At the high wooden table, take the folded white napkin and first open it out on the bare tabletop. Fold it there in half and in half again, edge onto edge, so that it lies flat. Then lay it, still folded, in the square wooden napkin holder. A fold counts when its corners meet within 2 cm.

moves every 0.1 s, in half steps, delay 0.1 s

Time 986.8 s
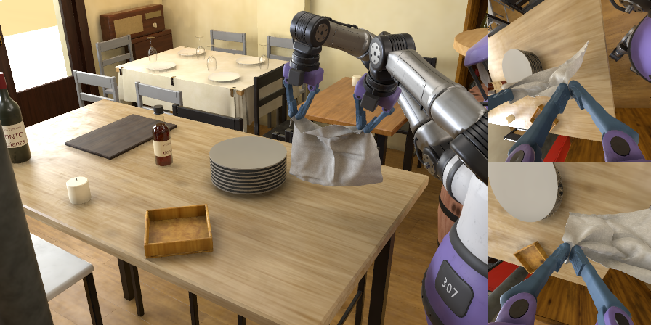C525 R527608539489599508582514444002e590582584 L564607514492590543581531450001e587575415

hold
R500500500
hold
hold
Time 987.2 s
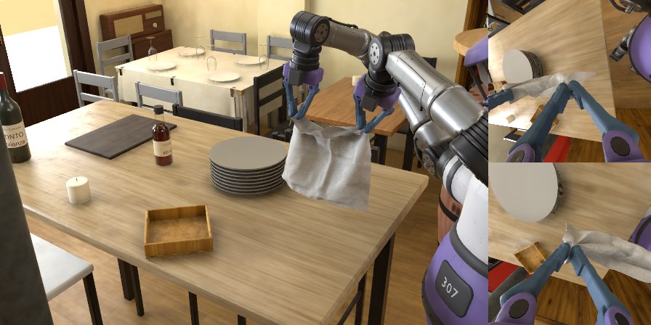C525 R527608539489599508582514444002e590582584 L564607514492590543581531450001e587575414

hold
hold
hold
hold
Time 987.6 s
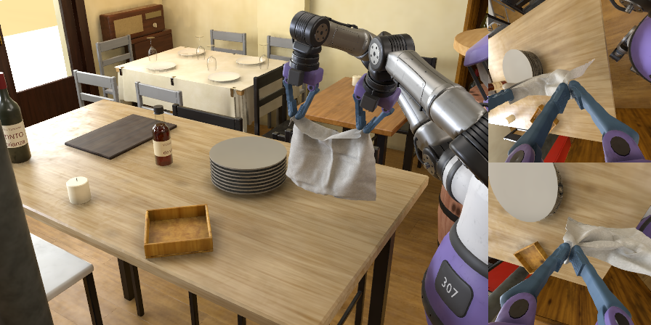C525 R527608539489599508582514444002e590582584 L564607514492590543581531450001e587575414

hold
hold
hold
hold
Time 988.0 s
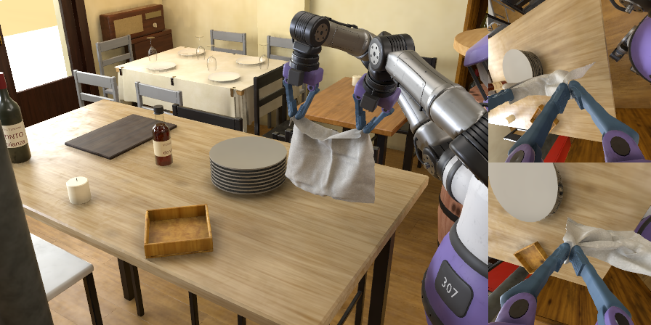C525 R527608539489599508582514444002e590582584 L564607514492590543581531450001e587575414

hold
hold
hold
hold
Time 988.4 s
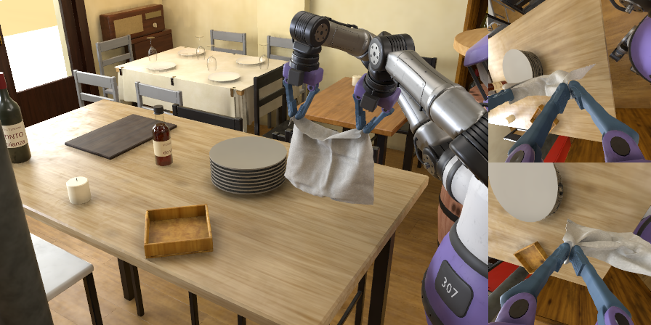C525 R527608539489599508582514444001e590582584 L564607514492590543581531450001e587575414

hold
hold
hold
hold
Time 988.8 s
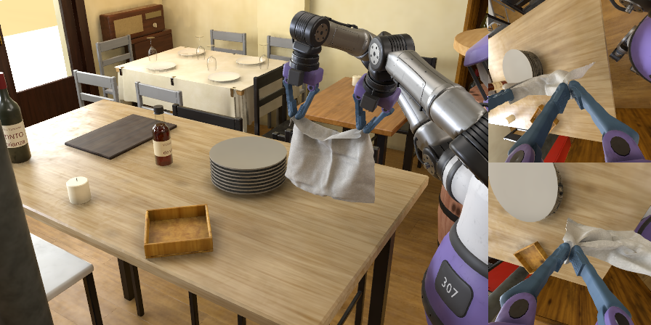C525 R527608539489599508582514444002e590582584 L564607514492590543581531450001e587575414

hold
hold
hold
hold
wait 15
